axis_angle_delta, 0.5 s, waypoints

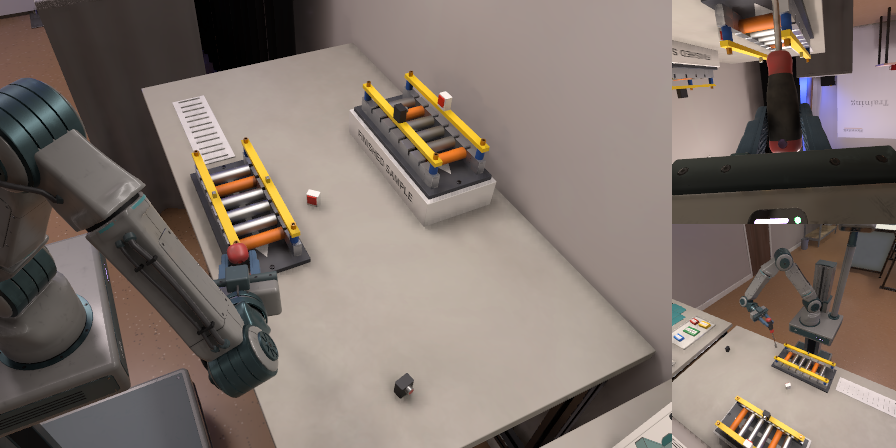R 402 -137 189, 23 93 -27, -97 24 -1, 33. Base. Camera 313 -698 843, 29 63 -72, 91 -41 1

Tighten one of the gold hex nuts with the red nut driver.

position: 0.0 0.0 -0.2; rotation: -0.95 0.32 0.00 3.4; gripper: 3.0
base: 0.0 0.0 0.0
